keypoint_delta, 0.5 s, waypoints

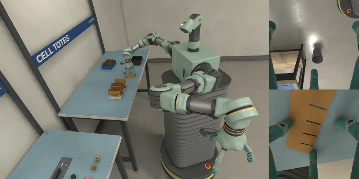R -173 920 1515, 0 100 0, 86 0 51, 89, tips 0 -52 146, 46 25 146, -47 24 146. L 259 632 368, 0 100 0, -23 0 97, 142, tips 0 82 147, 71 -41 147, -71 -41 147. Base. Camera 934, -8 59 80, 99 14 0

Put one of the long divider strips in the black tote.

R500503495485500528518500474t500499501i501500500m501501502 L499500500 B500500500
